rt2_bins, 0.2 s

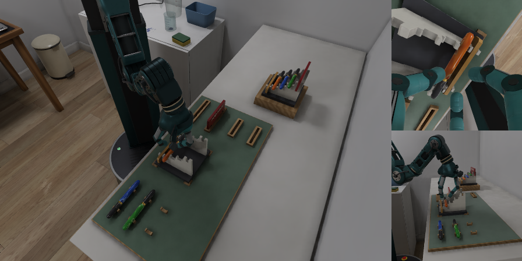R 481 80 942, -16 -12 -98, -76 -62 20, 36, tips 0 -26 153, 23 13 153, -22 13 153. Base. Camera 922 6 1526, -60 20 -77, 32 95 0

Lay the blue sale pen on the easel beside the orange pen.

0 133 114 135 136 119 137 191 128 127 128 128 128 128 127 129 128 128 128 128
